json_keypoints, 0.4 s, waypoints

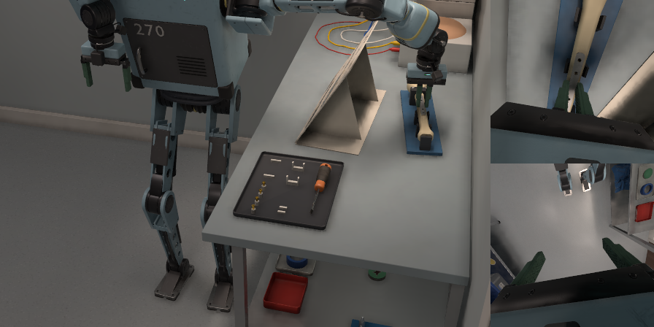R 278 -111 203, 0 0 -100, 0 100 0, 110. L -83 745 71, -1 0 -100, 16 -99 0, 13. Base. Camera 1792 782 1060, -79 -26 -55, -29 96 -2
{"right": {"points": [277.9, -111.0, 323.0, 278.0, -175.9, 203.0, 278.1, -45.9, 203.1]}, "left": {"points": [-81.6, 744.9, 191.5, -79.9, 728.6, 71.4, -85.2, 761.3, 71.5]}, "base": [0.0, 0.0, 0.000]}

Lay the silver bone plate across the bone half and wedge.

{"right": {"points": [277.9, -110.7, 323.3, 277.9, -175.6, 203.3, 278.0, -45.6, 203.4]}, "left": {"points": [-81.4, 744.9, 191.6, -78.8, 723.1, 71.6, -86.1, 766.7, 71.7]}, "base": [0.1, -0.1, 0.000]}
